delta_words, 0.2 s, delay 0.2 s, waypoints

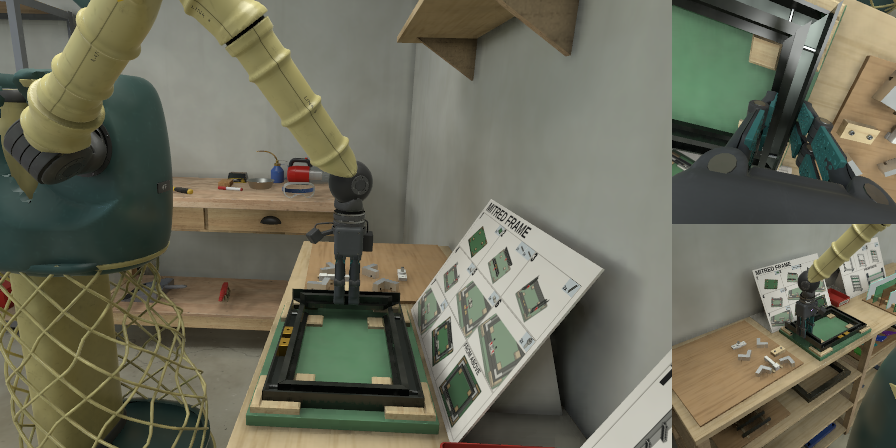R 32 363 844, 0 100 0, 3 0 100, 28. Camera 1294, 1 25 97, 100 -3 0

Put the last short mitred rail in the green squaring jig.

R down 10 near 2 tipaway 0 close 9
